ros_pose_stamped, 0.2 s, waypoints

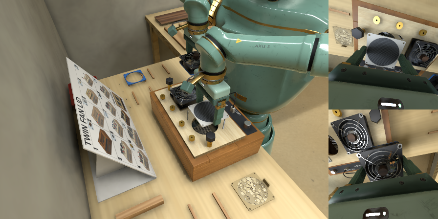R 318 -120 205, 0 0 -100, -33 -95 0, 91. L 456 51 181, 0 0 -100, -34 -94 0, 91. Base. Camera 843 323 660, -44 -55 -71, -74 67 -6
right_pose: {position: {x: 0.3178, y: -0.1200, z: 0.2052}, orientation: {x: -0.986, y: 0.165, z: 0.001, w: 0.002}}
right_gripper: {position: 0.0914}
left_pose: {position: {x: 0.4559, y: 0.0510, z: 0.1813}, orientation: {x: -0.985, y: 0.173, z: 0.001, w: 0.001}}
left_gripper: {position: 0.0907}
base: {forward: 0.0000, left: 0.0000, turn_left: 0.000}

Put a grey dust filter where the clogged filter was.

right_pose: {position: {x: 0.3179, y: -0.1197, z: 0.2055}, orientation: {x: -0.986, y: 0.165, z: 0.000, w: 0.001}}
right_gripper: {position: 0.0814}
left_pose: {position: {x: 0.4556, y: 0.0499, z: 0.1707}, orientation: {x: -0.986, y: 0.169, z: 0.001, w: 0.001}}
left_gripper: {position: 0.0808}
base: {forward: 0.0000, left: -0.0001, turn_left: 0.000}
